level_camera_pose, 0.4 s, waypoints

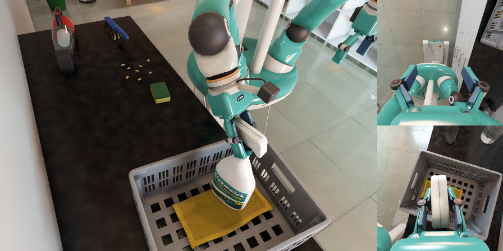R 144 402 305, 41 81 -42, -72 0 -70, 32. L 482 371 611, 0 100 0, -87 0 -49, 96. Camera 715, 5 75 66, 100 -6 0
R536601326541581458428500430032 L620593403500600500413500451096

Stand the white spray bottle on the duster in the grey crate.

R536609324542581459430500429000 L621593403
